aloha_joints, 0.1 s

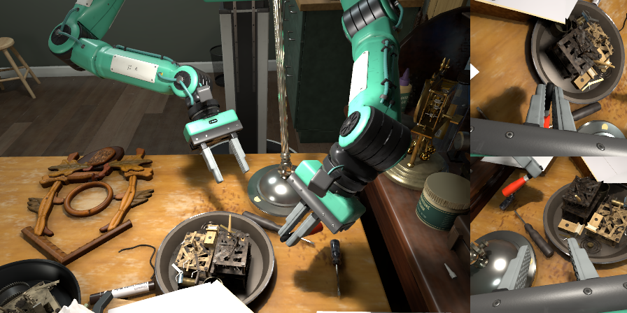R joints 48 29 -74 97 17 -46 48, 664 -19 851, 68 41 -61, 52 -86 0, 49. L joints 62 6 -45 32 71 -70 -43, 817 86 844, 13 -52 -85, -80 -56 22, 10. Torso joints 687. Camera 1172 27 1293, -78 -6 -62, -4 100 -4
[1.082, 0.112, -0.781, 0.550, 1.236, -1.221, -0.747, 0.09, 0.830, 0.504, -1.295, 1.690, 0.294, -0.806, 0.836, 0.45, 0.687]

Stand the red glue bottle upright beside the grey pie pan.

[1.076, 0.105, -0.723, 0.522, 1.318, -1.258, -0.940, 0.00, 0.796, 0.506, -1.263, 1.690, 0.256, -0.744, 0.867, 0.45, 0.687]
